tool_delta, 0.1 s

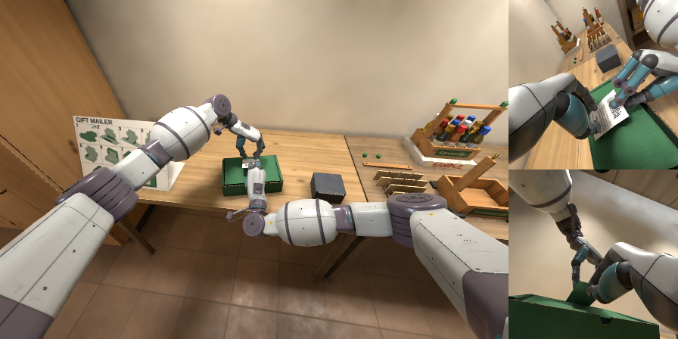R -11 549 569, -11 26 96, 20 -94 28, 0, tips 22 45 153, 26 61 154, 8 56 78. L -17 547 634, 2 100 0, -99 2 -10, 24, tips 21 -36 153, 30 -80 155, 6 -80 154. Base. Head -6 45. Camera 1455, 0 71 71, 100 0 0

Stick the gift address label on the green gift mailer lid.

R499495496500502499500t502511497i500498499m500500500 L500500500500500500501t500500500i500499500m500500500 B500500500
